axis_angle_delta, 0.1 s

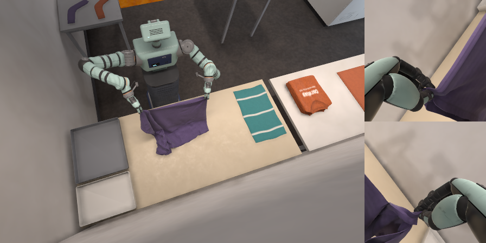R 529 -231 398, 28 8 -96, 92 25 29, 0, tips 10 43 101, 19 44 105, 3 44 104. L 529 223 347, 23 -5 -97, -94 25 -23, 0, tips 12 -39 101, 19 -47 105, 3 -47 105. Base. Camera 1025 -131 1430, -32 12 -94, 29 96 3

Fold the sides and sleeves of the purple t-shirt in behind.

right position: -3.6 0.0 -2.8; rotation: -0.30 0.95 0.01 3.7; thumb: 0.7 2.3 -1.5; index: -0.4 -2.0 -1.1; middle: 0.1 -1.0 -0.5
left position: -3.6 0.1 -2.8; rotation: 0.21 0.98 0.00 2.9; thumb: 0.5 -2.4 -1.4; index: -0.3 2.1 -1.1; middle: 0.1 1.1 -0.6
base: 0.0 0.0 0.0
